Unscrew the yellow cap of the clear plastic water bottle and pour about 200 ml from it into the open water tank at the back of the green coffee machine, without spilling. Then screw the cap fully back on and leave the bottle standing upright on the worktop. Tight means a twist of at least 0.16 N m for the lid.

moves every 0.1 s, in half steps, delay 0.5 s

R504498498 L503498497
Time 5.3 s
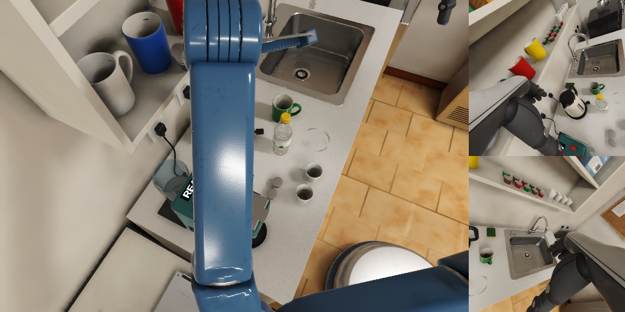C561 R606612422500600500469500595136t521485675i530648677m506649678r482650673l460647646e726574412 L488616351501600499531499405136t521515675i530352677m506351678r482350673l460353646e500625238

hold
Ri501500500m501500500r500485502l500497502
Ri503500500m502500500r501441491l502469509
Rm503500500r502416458l509424494
Ri503501500r503428424l511413455
Rr501466433l506444432
Rr501494464l502484451
Rl501501481
Rr501500498l501502494
Rr501500499 L511506495503496497500t500498500i500501500m500501500r500501500l500501501
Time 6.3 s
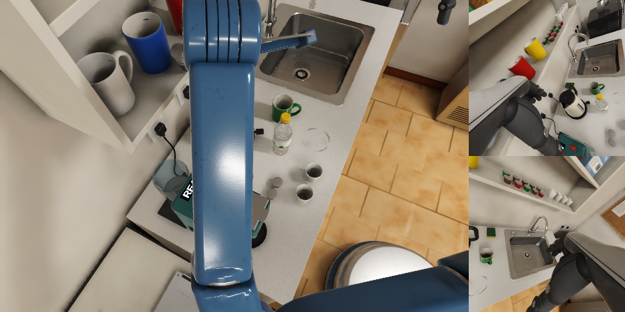C561 R606612422500600500469500595136t521485675i532648677m508649678r483590662l463610655e726574412 L488616351501600499531499405136t521515675i530352677m506351678r482350673l460353646e500625238

Rl500501496 L520518491509490492500t500494502i500503501m500502500r500504500l500503502
L530536489515482485500t500483504i500510503m500507500e507616532
L541552489519476479500t500497501i500503501m500501500r499500500l500499500e520626520
L552570490518472472500t500499500i500504500m500502500r500502500l500506503e531634517
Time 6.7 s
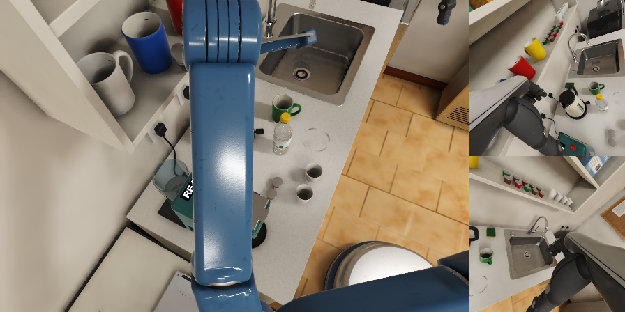C561 R606612422500600500469500595136t521484675i534648677m509649678r485557595l469554590e726574412 L488616351501600499531499405136t521515675i530352677m506351678r482350673l460353646e500625238

L561584495518470466500m500503500r500505500l500514509
L569598507517470460500t500499499i500502499m500505500r500508500l500522515
L569586522522470464500t500497499i500504499m500505500r500505500l500509505
L567590534520470470500t500494500i500504500m500506500r500505500
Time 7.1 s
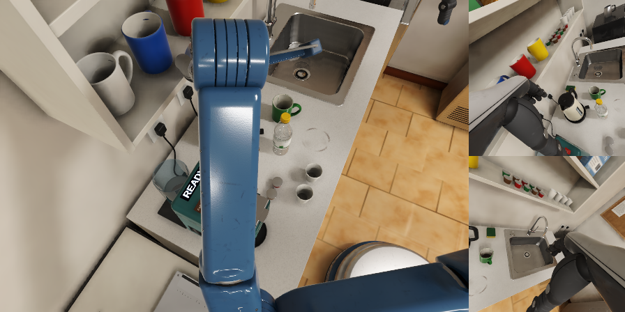C561 R606612422500600500469500595136t521484675i534648677m509649678r486557594l470556585e726573412 L492619350506599511541507409127t521505678i530358679m506355678r482354673l461347642e502648244

L562596543519472474500t500496500i500505500m500505500r500505500l500505502
L551602548519476479500t500495500i500506500m500507500r500508500l500506503
L541606550519480483500t500496500m500505500r500505500
L534608548520480485500t500493500i500506500m500507500r500506500l500505503
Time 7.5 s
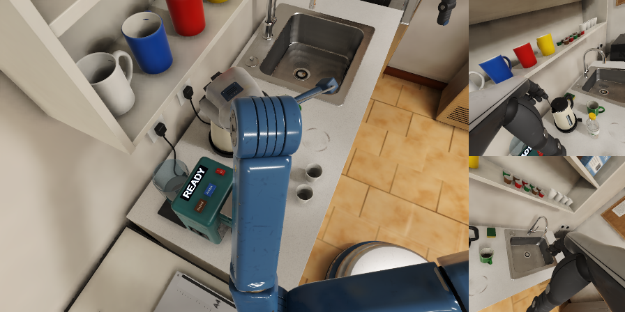C561 R606612422500600500469500595136t521484675i534648677m509649678r486557594l470556585e726574412 L503634351519594530560513421127t521507677i530360678m506358678r482358673l460356647e510673247

L532610547521480484500t500492500i500506500m500509500r500505500l500507503
L526608541523480483500t500491500i500506500m500505500r500505500l500505502e642596486
L522602530526480484500t500496500i500506500m500505500r500505500l500504501e626566448
L517598519528478484500t500497500m500504500r500505500l500503501e605536415
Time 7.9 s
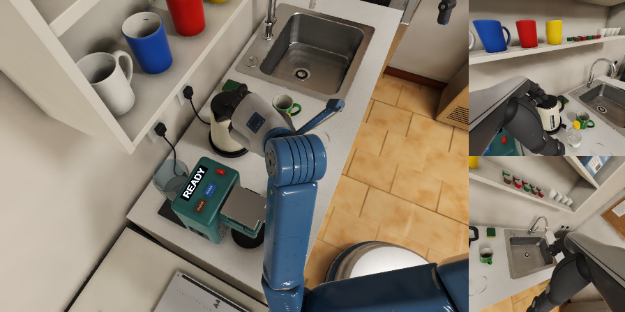C561 R606612422500600500469500595136t521484675i534648677m509649678r486557594l470556585e726573412 L515653360527583549577512437115t522501677i530366678m506365678r482365673l461364651e528699249

L512594503531476482500t500497500m500502500e605524406
L510590489532476479500t500490500i500505500m500503500r500503500l500502500e620524420
L505580476531476480500t500499500i500501500e634526446
L500570476527478482500t500497500i500503500r500503500l500502500
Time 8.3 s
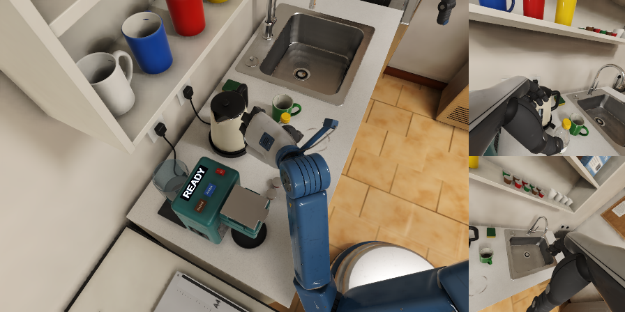C561 R606612422500600500469500595136t521484675i534648677m509649678r486557594l470556585e725573412 L521676371528571564586510451097t522492677i530374678m506374678r482372673l461371654e555721247

L501566487522484486500t500492500i500506500m500505500e598516486
L504564498516488491500t500499500i500502500m500502500l500502500e553504481
L503552507508492494500i500501500r500502500l500503500e522500490
L504538509m500501500e506500498
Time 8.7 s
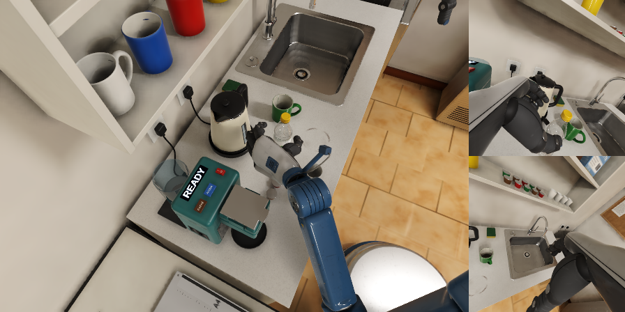C561 R606612422500600500469500595136t521484675i534648677m509649678r486557594l470556585e725574411 L524695374525552581594507466088t522487677i530379678m506377678r482377673l461375655e577727229

L503518507e497500503
Le495502504
L504496498500500500500
hold
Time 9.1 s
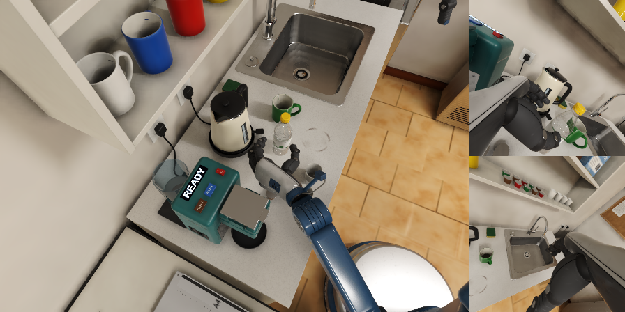C561 R606612422500600500469500595136t521484675i534648677m509649678r486557594l470556585e725574412 L524709372520536591598501478076t522480677i530384678m506381678r482380673l461377655e597729223

hold
hold
hold
L504496498
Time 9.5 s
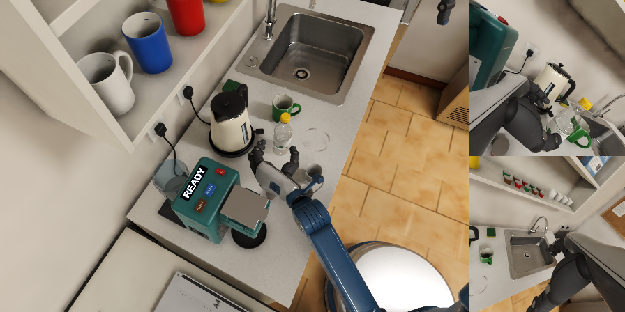C561 R606612422500600500469500595136t521484675i534648677m509649678r486557594l470556585e725574412 L524714374519534592598500480081t521485677i530383678m506382678r482381673l461379655e598729221

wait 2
R503498497500504500500i500499500 L503498501
R502504495500520500500t500501500 L510508522e496508521
R501510493500540500500t500506502i500497501m500497500r500500498l501500498e461480486 L515520544e488510532
R500518491500560500500t500501500i500502499m500499500r500500499l500500499e447440464 L517524558e489514546
R500520489502572499500t500503501i500500499m500496500e435400435 L515522559e491514550
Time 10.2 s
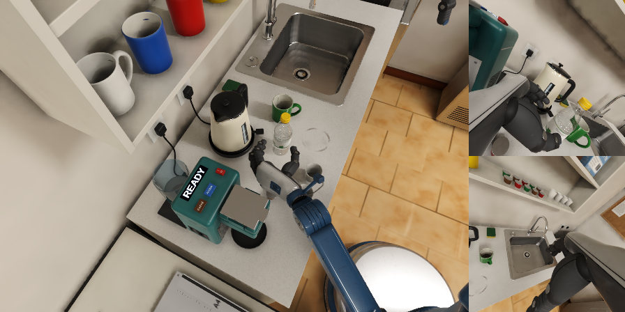C561 R606612422500600500469500595136t521484675i534648677m509649678r486557594l470556585e725574412 L524714374519534592598500480081t521485677i530383678m506382678r482381673l461379655e598729221

R501520487501578497500t500504500i500496499m500493500l500500501e422396421 L515516555e494514551
R502518488501580497500t500508501i500495499m500490500e411416421 L514512546e491512543
R502518490501580497500t500510500m500489500e405436421 L512510538e494510537
R503518492501580497500t500510500i500495499m500490500e406466439 L510508533t500499500i500502500m500502500r500502500l500501500e500508535
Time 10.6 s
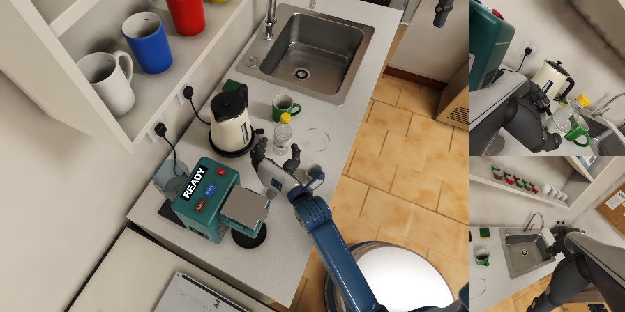C561 R606613421499600499483501599136t521486676i533642679m509649678r486557594l470556585e722572410 L525716378519534592598500480081t521485677i530383678m506382678r482381673l461379655e597730224

R500518491501580497500t500510500i500493499m500495500e411524482 L509506526t500496500i500505500m500505500r500505500l500504500e497506528
R500520491501578497500t500504500i500492499m500495500e419558509 L509502525m500505500r500505500e490504522
R500526491498578496500t500504500i500496500m500495500e422538490 L507504521t500496500i500505500m500505500r500505500l500504500e493504518
R502526490498578496500t500505500i500496500m500494500e422508462 L507502517t500496500i500505500m500505500r500505500l500503500e497504519
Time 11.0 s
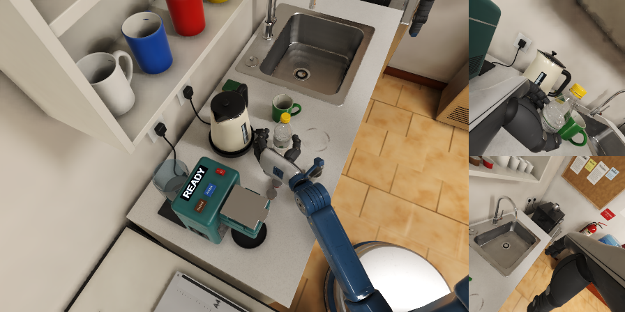C561 R605619419499600499537501593125t521492677i533637679m509641678r486557593l470556585e708552396 L528721390519534592598500480081t521485677i530383678m506382678r482381673l461379655e595732233

R500522485499580498500t500509500i500494500m500492500e426498451 L507500512t500496500i500505500m500505500r500505500l500503500e494502516
R500518485500580500500t500511500i500494500m500491500e433504457 L505500511t500496500i500505500m500505500r500505500l500503500e487502515
R502518488500578500500t500511500i500492500m500489500e441514469 L505500511t500496500i500505500m500505500r500505500l499503500e489500514
R501520493500578500500t500509500m500490500e455524487 L505500511t500496500i500505500m500505500r500505500l499503500e496502515
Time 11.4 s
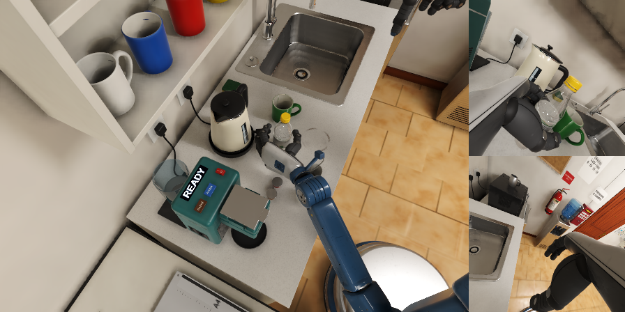C561 R604623418499600500582501557105t522503677i533628678m509632678r486557593l470556585e691553390 L529723396519534592598500480074t522482677i530387678m506386678r482385673l461383655e594734238

R501522493498578501500t500509500i500492500m500495500 L507500512t500495500i500505500m500505500r500505500l500504500e498502516
R502522490496578502500t500503500m500495500e499554544 L507500510t500495500i500505500m500505500r500505500l500504500
R502522490496578502500t500504500i500493500m500495500e527568571 L504498505t500495500i500505500m500505500r500505500l500504500
R502524490498580501500m500495500e546578585 Lt499495500i500505500m500505500r500505500l500504500
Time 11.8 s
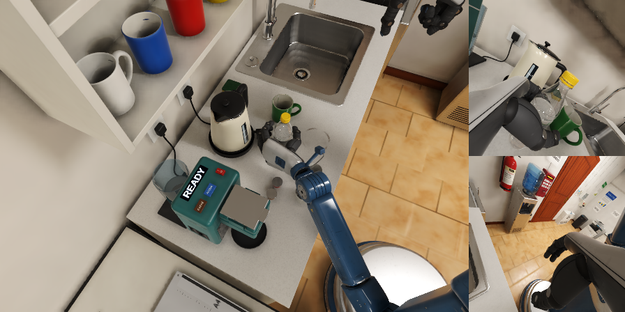C561 R604629415500600501600500501089t522512677i533622678m509622678r486557593l470556585e678553382 L530723400519534592598500480064t522478677i530393678m506392678r482391673l461387655e594734241

R502524488499580503500t500503500i500495500m500495500e562578587 Lt499495500i500505500m500505500r500505500l500504500
R503522488497580503500t500504500i500495500m500495500e572572580 Lt500495500i500505500m500505500r500505500l500504500
R504520489497580503500t500504500e575546561 Lt500495500i500505500m500505500r500505500l500504500
R502520490497580503500i500499500e575518542 Lt500499500i500505500m500505500r500505500l500505500
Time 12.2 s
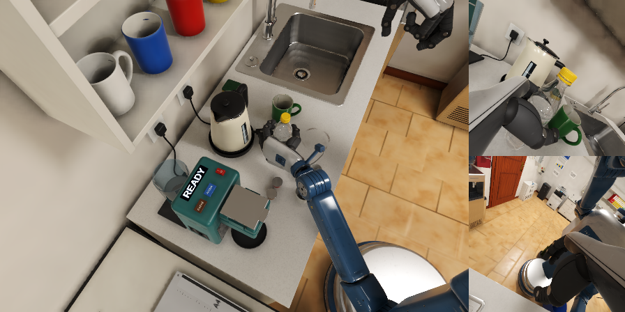C561 R603633414500600501585500447070t522522677i533613678m509613678r486557593l470556585e674557383 L530724403519534592598500480052t522472677i530399678m506399678r482398673l461391655e593734243

R501520487496578506500t500510499i500495500m500495499r500501497l501500497e578498529 Li500505500m500505500r500505500l500505500
R501520487498578505500t499500500i501500500m501500500r500500501l501500500 Li500505500m500505500r500505500l500505500
R502518490498574505500t500499500i500499500m500501500r500500501 Li500505500m500505500r500505500l500505500
R503516492499568507500 Li500505500m500505500r500505500l500505500
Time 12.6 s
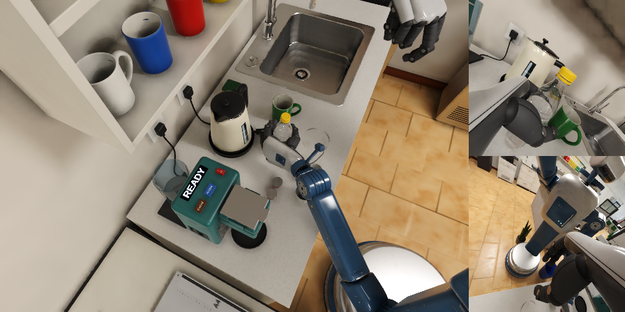C561 R602639412502600502541501409060t522525677i533607678m509606678r486557593l470556585e687570399 L531724403519534592598500480040t521467677i530405678m506405678r482404673l461396655e593734243

R503514492499560507500t500499500 Li500505500m500505500r500505500l500506500
R503512492498550505500 Li500505500m500505500r500505500l500500499
R504508494500538504500 Li500505500m500505500r500505500l500499500
R503504497500528504500 Li500505500m500505500r500505500
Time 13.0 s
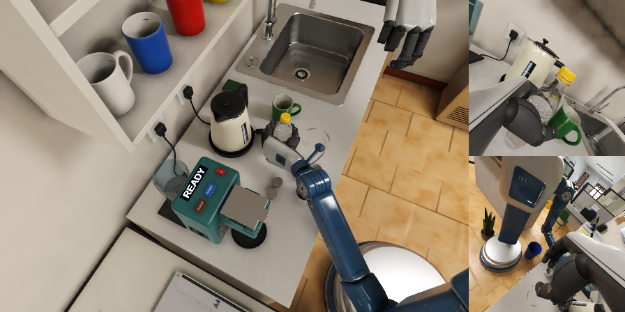C561 R602644410503600501485502401049t522532676i533603678m509602677r486557592l470556583e702569405 L531724403519534592598500480033t521466677i530412678m506411678r483410673l461402655e593734243

R503500497500516504500 Li500505500m500505500r500505500
Li500506500m500505500r500505500
Lt501490499i500503499m500501499r500506500l500501500
Lt502477495i500509496m500503498l500502499
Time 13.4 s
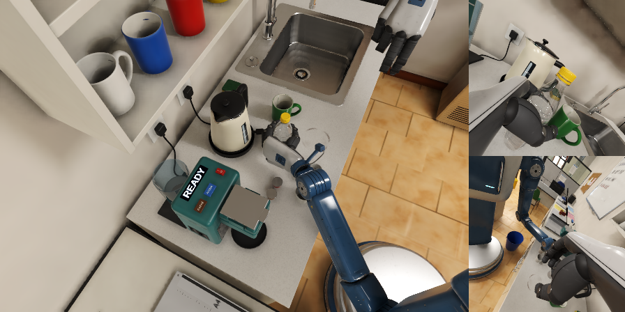C561 R602648408502600500444501417054t521529677i533604678m509604678r486557594l470556585e715564405 L530724403519534592598500480027t521466677i530418678m506417678r483416673l461406655e593734243

Lt503465490i499514493m500505496l500503499
Lt503466489i499516493m500506496r501506497
R505496496 Lt502472492i499513495m500504498r501508496l501503500
R507496495 Lt501475493i499510496l501504500
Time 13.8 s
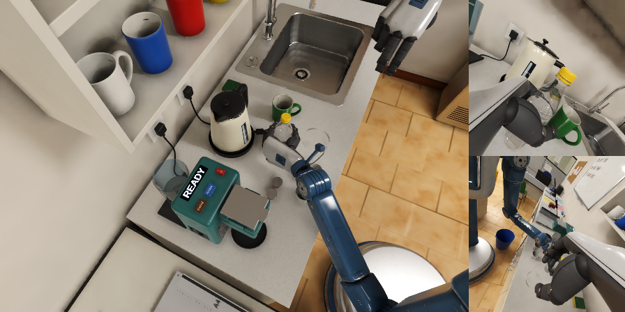C561 R601649408500600500433500425054t521529677i533604678m509604678r486557594l470556585e719561405 L531724403519534592598500480022t521467677i530422679m506424678r482423673l461404655e593734243

Lr501505498
hold
hold
L506470498
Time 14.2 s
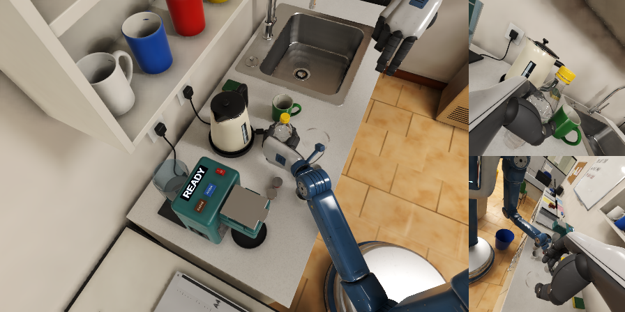C561 R601649408500600500434500425054t521529677i533604678m509604678r486557594l470556585e720561405 L531724403519534592598500480005t522455674i530429675m506429674r482426673l460405655e593734243

L513446499i499508498l501504499
L542436506500504500500e493502518
L574446514498508501500e481498506
L598462519498510501500t503480494i500511496r500502499e496500506
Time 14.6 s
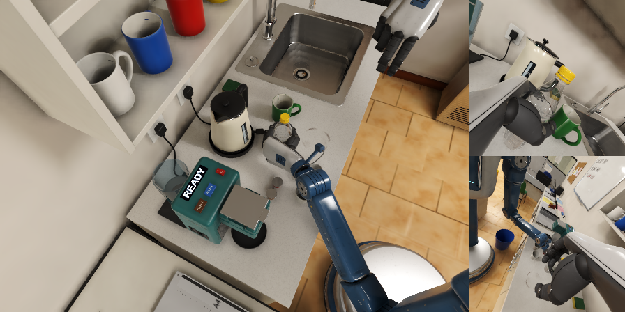C561 R602649407500600500434500425054t521529677i533604678m509604678r486557594l470556585e720561405 L530724403519534592598500480005t522456675i529429675m506430674r483427672l461406655e593734243

L607476521500510500500e500500504
L612490521500512500500e499500503
L610494522500514500500e488498503
L610498522500514500500e490500507
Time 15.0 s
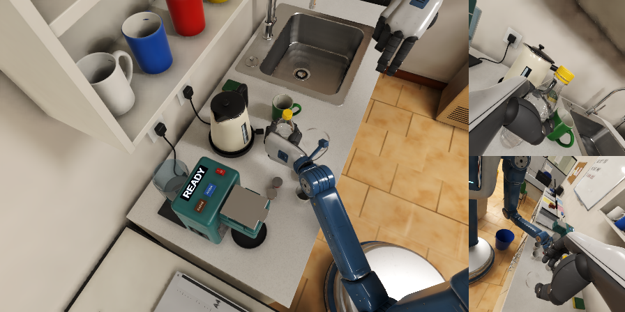C561 R602649408500600500434500425054t521529677i533604678m509604678r486557594l470556585e720561405 L534717403520533592598500479001t520451673i529427676m506430674r483430671l461408655e593735244

L612498521498512501500e499502513
L611496519498512501500e491500515
R506500498 L609496520500514500500t504480495l500503500e491500519
R506520499 L600500520500514500500e476500521
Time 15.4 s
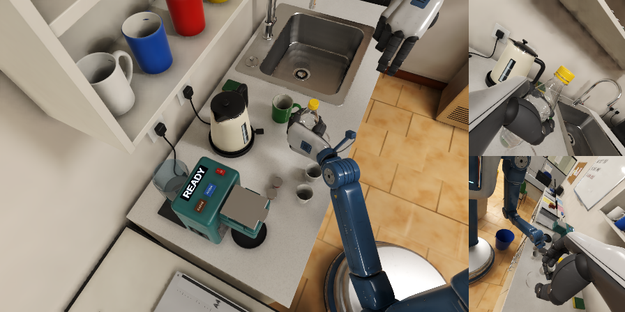C561 R602649408500600500434500425054t521529677i533604678m509604678r486557594l470556585e720561405 L555711408526534591596500473001t520451673i530428676m506430674r483430671l461408655e595735244

R504540500t500499500i500501500 L593502518498512501500e484502524
R505558502 L579500516498510501500e487502525
R508566503 L567498513498508501500e475500524
R508562503 L554498509498508501500e475498522
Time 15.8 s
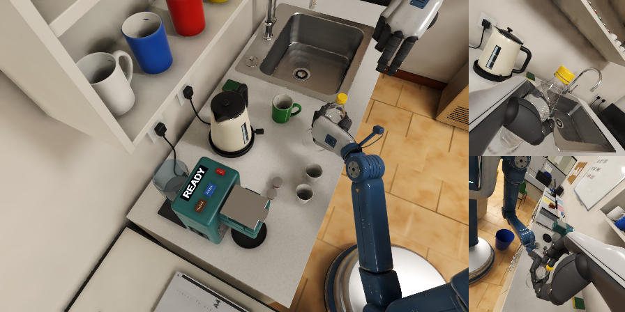C561 R602649408500600500434500425054t521529677i533604678m509604678r486557594l470556585e720561405 L578712413532534588594500465001t520451673i530428676m506430674r483430671l461408654e597735246

R507552501 L542498506e488500518
R506538498 L525496502
R506530498
R504514498 L501494497500502500500
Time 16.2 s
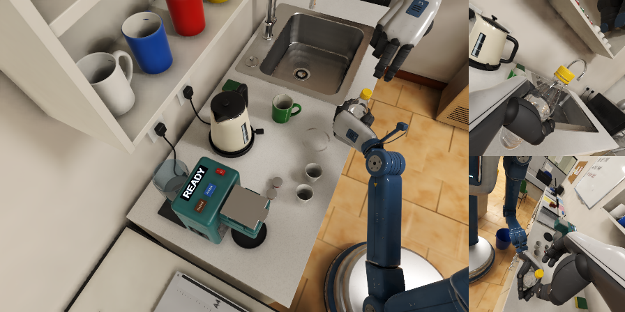C561 R602656408500600500434500425055t521528677i533605678m509604678r486557594l470556585e719565406 L598712417539533586591501459002t521452674i530428676m506430674r483430671l461408655e597736249

R502504499 Lt504480494r500501500l500504499
hold
L501496497498500501500
hold
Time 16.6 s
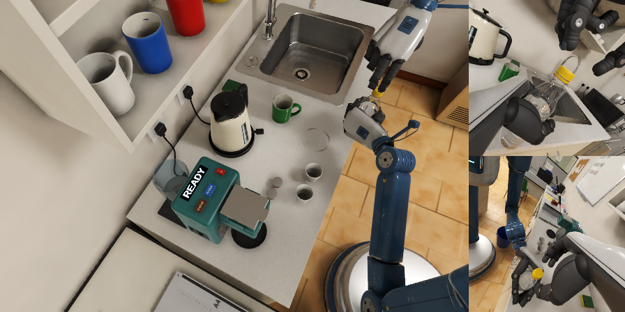C561 R603668409500600500434500425055t521528677i533605678m509604678r486557594l470556585e719570409 L607713419541534585590501456002t521452674i530428676m506430674r483430671l461408655e596736251

R503498497502500499500t500502500i500498500m500499500
R499510483506500498500t500505500i500495500m500495500e489504500
R494522470507500497500t500505500e488512503 L501498497496500502500
R495528474t500505500i500495500m500495500e492530512 L501498497
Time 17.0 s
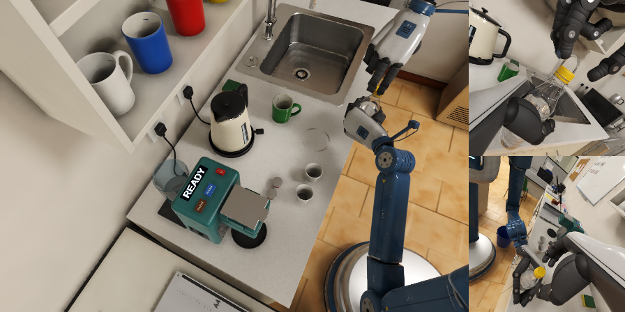C561 R603671409500600500434500425055t521528677i533605678m509604678r486557594l470556585e719571410 L607712419542533584589500455001t522452673i530428676m506430674r483430671l461409654e595736251

R499526487503500501500t500504500i500495500m500495500e502542519 L501496497498500501500
R502514499t500504500i500495500m500495500e505534515 L504496498
R504504500t500504500i500495500m500495500e501520508
Rt500504500i500495500m500495500 Lt502481495r500502499l501503500
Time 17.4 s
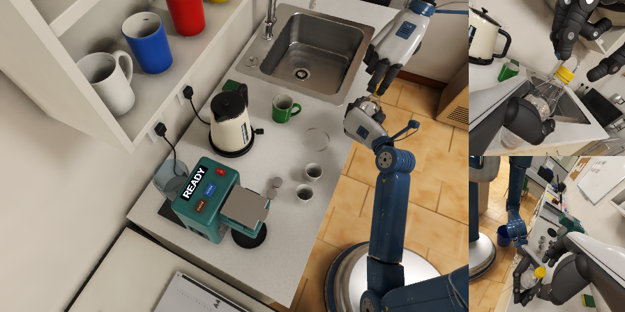C561 R603672408501600501434502425052t521530677i533603678m509603678r486557594l470556585e718571409 L607712419542533584589500455001t522452673i530428676m506430674r483430671l461410654e595736251

Rt500504500i500495500m500495500
Rt500501500i500495500m500495500
Rt500499500i500495500m500495500
Ri500495500m500495500
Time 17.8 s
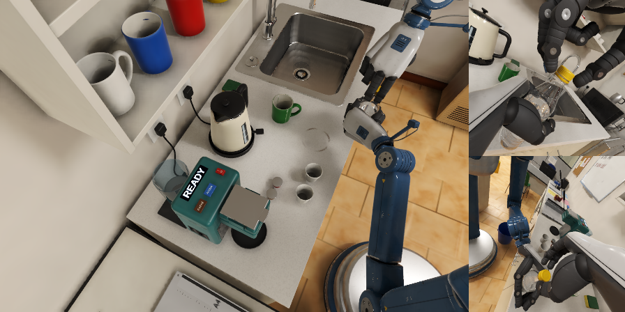C561 R602677405502600504434504425040t522535677i533596678m509596678r486557594l470556585e718576412 L607712418542534584589500455001t522452673i530428676m506430674r483430671l461410654e595736251

Ri500495500m500495500
Ri500495500m500499500
Ri500495500m500501500
Ri500495500
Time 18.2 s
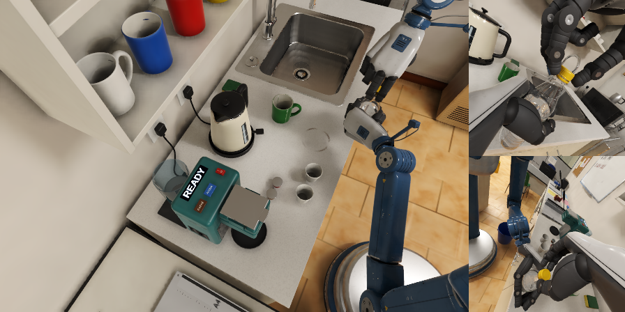C561 R602677405501600504434504425030t522538677i533590678m509589678r486557594l470556585e718576412 L607712418542534584589500455002t522452674i530428676m506430674r483431670l461410655e595736251

Ri500495500
Rt500503500i500499500m500499500
Rt501513497i499496498m500495498r500500498l500500498
Rt501519496i499493497m500492497r500500496l500500496
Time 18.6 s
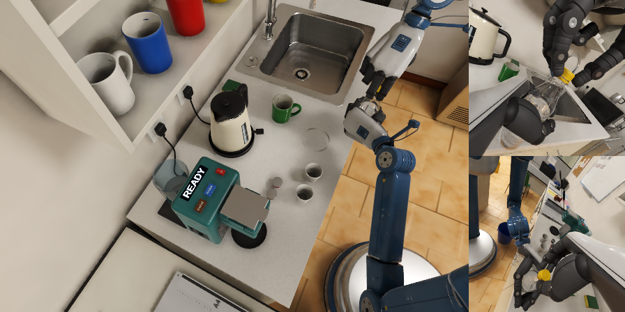C561 R602677405501600504434504425027t521536677i533584678m509586678r486557594l470556585e718576412 L607712419542534584589500455002t522452674i530428676m506430674r483431670l461410655e595736251

Rt501517496r500500496l501500496
Rt501520494i498490496m500491496r500500496l501501496
Rt502523493i497489495m499489495r500500496l501501496 Lt502482495r500501500l501504499
Ri497489496r500500496
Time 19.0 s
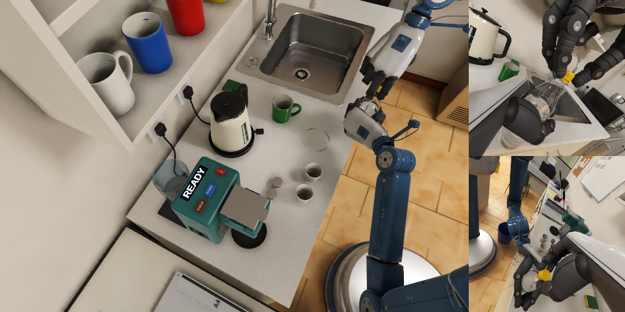C561 R602677405501600504434504425025t521537677i534580679m509587678r486557594l470556585e718576412 L607712418542534584589500455002t522452674i530428676m506430674r483431670l461410655e595736252

Rr499501496l500501497
Rr499501496l500501497
hold
Rt501523494r500501496l500501497
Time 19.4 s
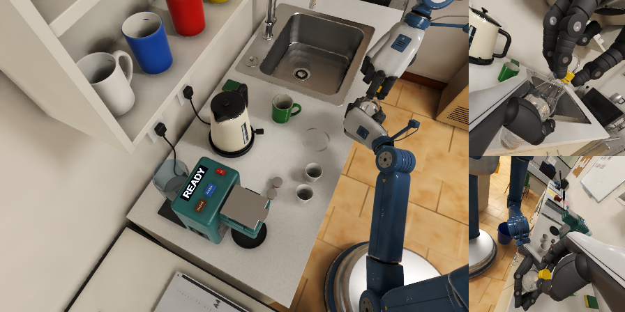C561 R602677405501600504434504425021t522540676i534580678m509586678r486557589l470556580e718576412 L607712418542534584589500455002t522452674i530428676m506430674r483431670l461410655e595736251

R501496497500498500500t501524493m500488495l500501497
R504496498500486500500t502525493i498488496r500502498
R504496498501472497500i498488495r500502499l500501499
R504498498501458497500t502527492i498487495m500487495
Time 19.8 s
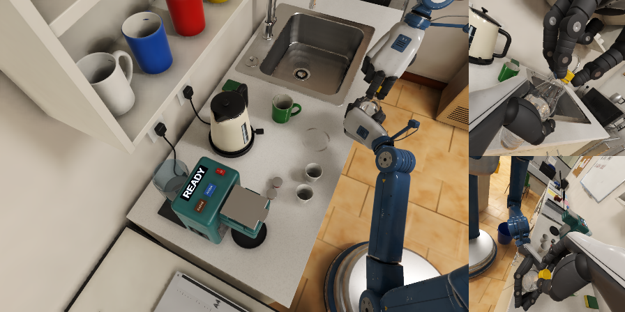C561 R602677405501600504434504425020t522541676i533580678m508586677r486557584l470558576e718576412 L607712418542534584589500455002t522452674i530428676m506430674r483431671l461410654e595736251

R504498498498444496500t499524493i497488495m500489495r499502499
R506498499498428496500t498527491i497487495m500488495 Lt501482496i499511496
R505496502499414494500t496530490i497485494m499488495
R505496502501400493500t494531489i497485494m499487494
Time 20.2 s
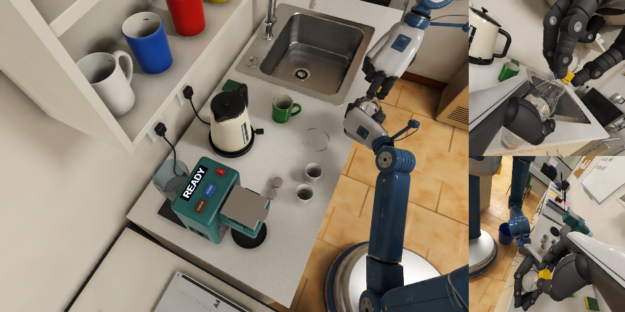C561 R602677405501600504437503423020t522541676i533580678m508586677r486558580l469559573e718578412 L607712418542534584589500455002t522452674i530428676m506430674r483431671l461410654e595736251

R503496503501392493500t492530490 Li499509496
R503496501500388491500t491529490e391548471
R501496502502388490500e405572478
R501496502505390491500e421564480
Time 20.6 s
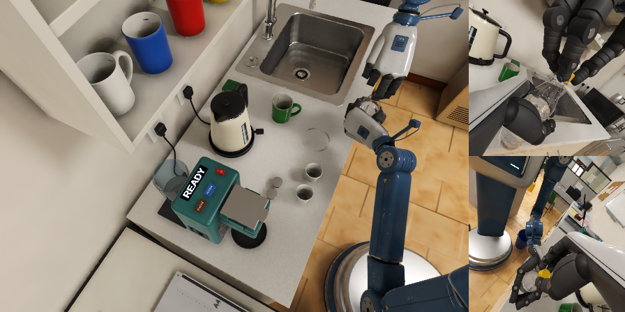C561 R603677406500600503471503404018t528542676i533579678m509584677r486561580l469559572e709586414 L607712419541534584590500456002t522452674i530428676m506430674r483431671l461410654e596736252

R500496504505392491500
R499496503505392491500i497488495m500483493e445472465
R498494501505394491500
R497494499504394494500
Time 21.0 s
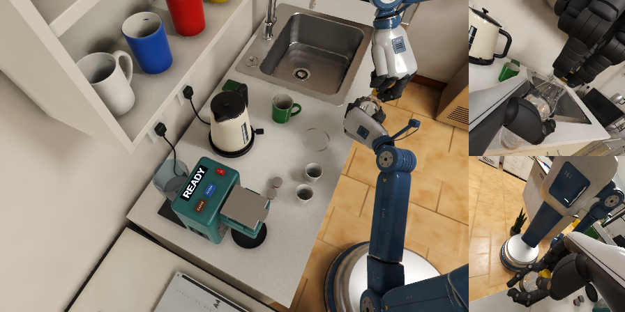C561 R604677407499600502545503411017t524543676i533578677m508585677r485561580l469560572e691594410 L607712418542534584590500456002t522453674i530429675m506430674r483431671l461410654e595736252

R497496499504392494500e504486498
R498496501504390494500e522492510 Lt500482495r501502499l501504499
R498496501502390495500e538494518
R497496497503390497500
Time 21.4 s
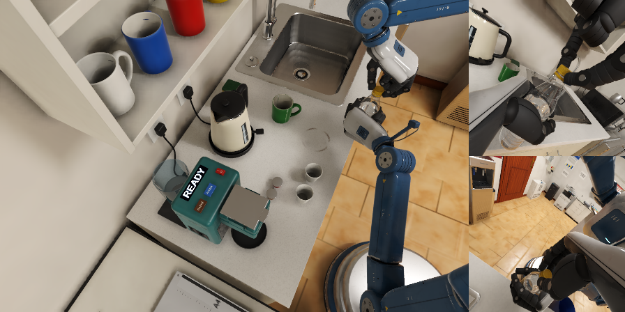C561 R603677409500600502598501479017t522543676i533577677m508587678r485561580l469560572e678597405 L607712418542534584589500455002t522453674i530430675m506430674r483431671l461410654e596736251

R498496494503390497500t500528490m500481491
R499494494501390497500
R499496494499390498500e598494534
R501496493500390500500
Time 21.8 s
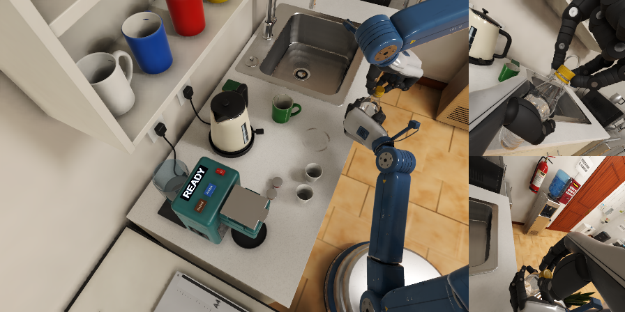C561 R602677409501600502589498546017t521543676i533577677m508587678r485561580l469560572e681594406 L607712418542534584590501455002t521453674i530430675m506430674r483431671l461410654e596736251

R502496495500390500500
R504496494500396500500
R503496492499404503500 Lt501483496i499507498r500502499
R503496492497412503500t502529490i498490496
